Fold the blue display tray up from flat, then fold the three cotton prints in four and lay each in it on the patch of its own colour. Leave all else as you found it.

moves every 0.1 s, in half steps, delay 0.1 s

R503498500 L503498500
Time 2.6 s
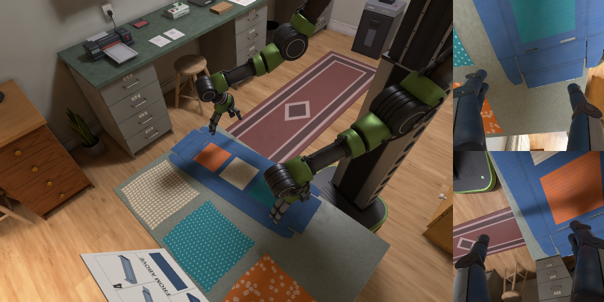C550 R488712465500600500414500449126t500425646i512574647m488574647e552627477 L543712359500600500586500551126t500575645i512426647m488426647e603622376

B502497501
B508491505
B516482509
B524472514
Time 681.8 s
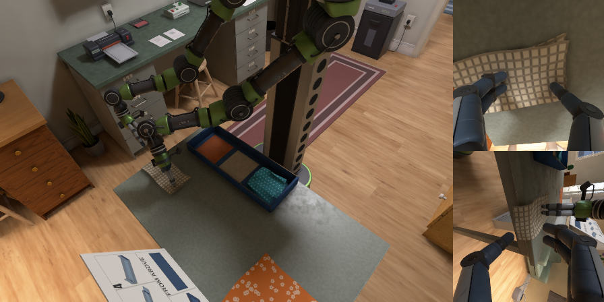C550 R391725457556547431529412463046t500468645i512531646m488531647e443675521 L426732412500600501548501412069t500544645i512458647m488457647e499663444

hold
L496508501
L497508503
hold
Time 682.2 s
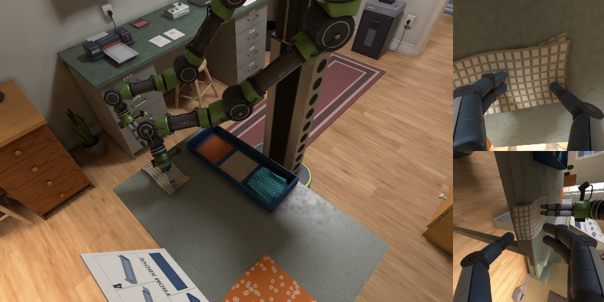C550 R391725457556547431529412463046t500468645i512531646m488531647e443675521 L426733412500600501548501412069t500544645i512458647m488457647e499663444

L498508501
hold
L498508501
L498508501500500500500
hold
Lt500501501i500499500
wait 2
L501508502
L507508499
L513508497
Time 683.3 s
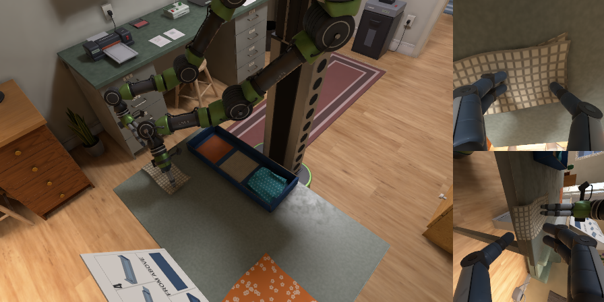C550 R391725457556547431529412463046t500468645i512531646m488531647e443675521 L426733412500600501548501412069t500544646i512457647m488457647e499663445

L517508496t500502500
L517508496
L519508497
L519508497
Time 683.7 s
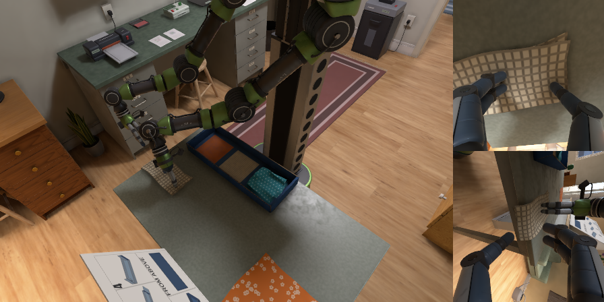C550 R391725457556547431529412463046t500468645i512531646m488531647e443675521 L429733411500600501548501412070t500544646i512457647m488457647e502666444

L520508496
L516510497
L512508498t500501500
hold
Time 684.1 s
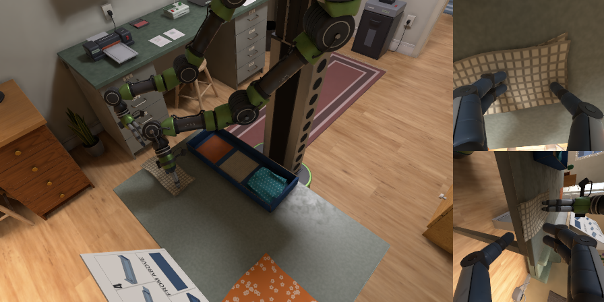C550 R391725457556547431529412463046t500468645i512531646m488531647e443675521 L431733410499600500548501412070t500544646i512457647m488457647e505669444

Li500501500
hold
hold
R503512495497502500500t500505500i500495500m500495500
R507520486495502497500 Lt500501500
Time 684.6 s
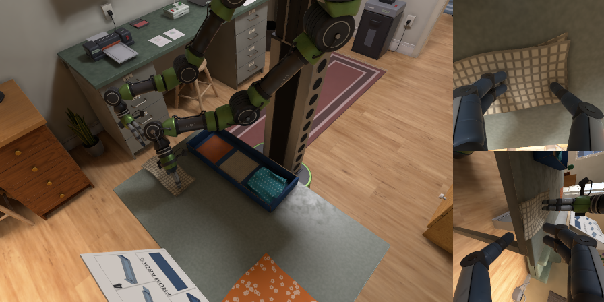C550 R391725457556547431529412463046t500468645i512531646m488531647e443675521 L432733410500600501548501412070t500544646i512457647m488457647e505669444

R512528480492504494500t500505500m500495500 Lt500501499
R512528477492504494500t500504499
R512528477492504494500t500511497i500492498m500491498
R513528478492504494500t500503500i500498500m500497500 Lt500501500
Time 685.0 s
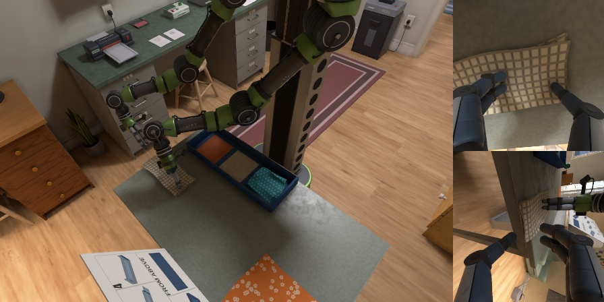C550 R393729454556542428526409466034t500474645i512526646m488525647e443675520 L432733410499600501548501412070t500544645i512457647m488457647e505669444

R515530477490504495500t500498501i500500501m500501500
R513530476490506495500m500504501
R513528476492504494500 Lt500500501
R513526476493504495500
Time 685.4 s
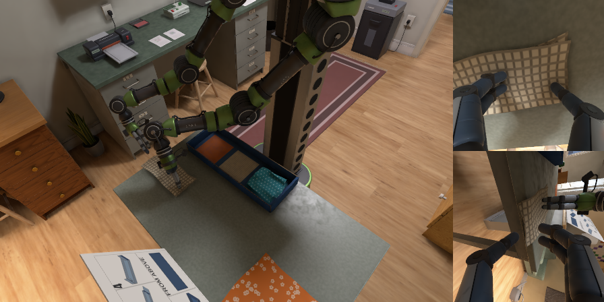C550 R395733450555537425522407470032t500475645i512524647m488524646e444675519 L432733410499600501548501412071t500545645i512457647m488457647e505669444

R515522474
R518520472
R519516470
R519512470
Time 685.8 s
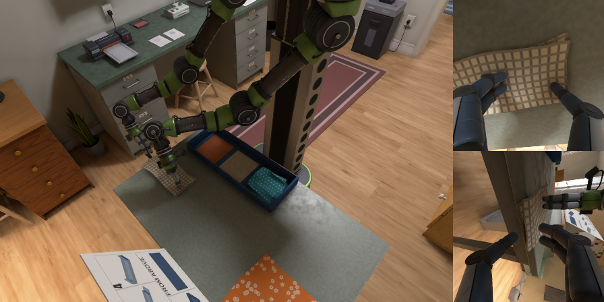C550 R398736445555534424520406472033t500474645i512525647m488525647e444675518 L432733410500600501548501412070t500544645i512457647m488457647e505669444

R519508470
R519504473
R514502480
hold
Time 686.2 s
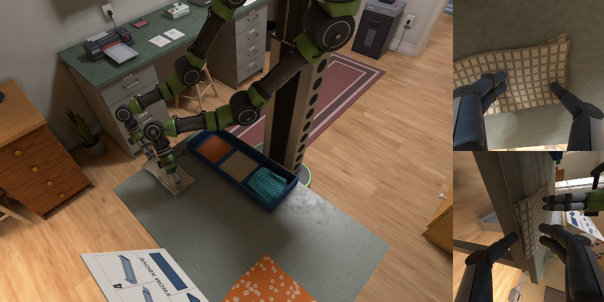C550 R401737440555534424520406472033t500474645i512525647m488525647e447676516 L432733410500600501548501412070t500544645i512457647m488457647e505669444

R502496496
R502488499
R500482500
R500480500 Li500501500
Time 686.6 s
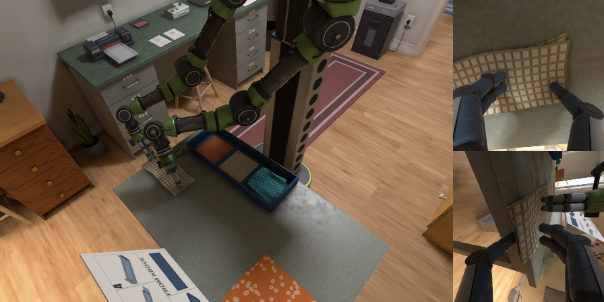C550 R402735439554535424520406472034t500474645i512525647m488525647e448677516 L432733410500600501548501412070t500544645i512457647m488457647e505669444

R498486501 Li500501499
hold
R498498501 Lm500501500
Li500499501
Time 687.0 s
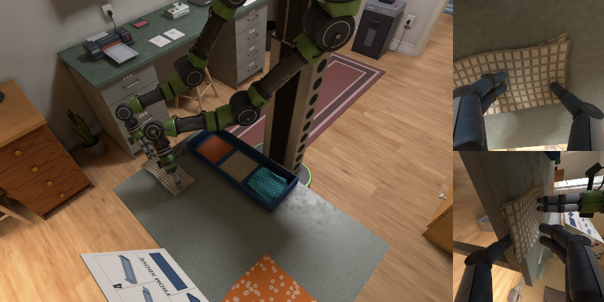C550 R402733439555535424520406472034t500473646i512525647m488525647e448678517 L432733410500600501548501412070t500544645i512458646m488457647e505669444

Li500499501
Rt500501500
Lt500500501
hold
R500502500
hold
Rt500502500 Lm500499500
Lt500501500
hold
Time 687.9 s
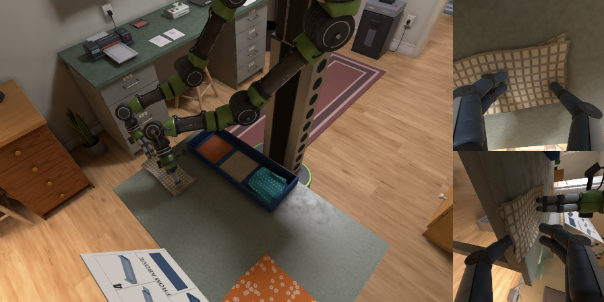C550 R402732439555535424520406472034t500473645i512525647m488525647e448678517 L432733410500600500548500412070t500544646i512457647m488457647e505669444

Rt500502499
hold
R500500500
R498494501499500498500t500502500 Lt500501499
R497486503
R497482503
R500484500 Li500499500m500501500
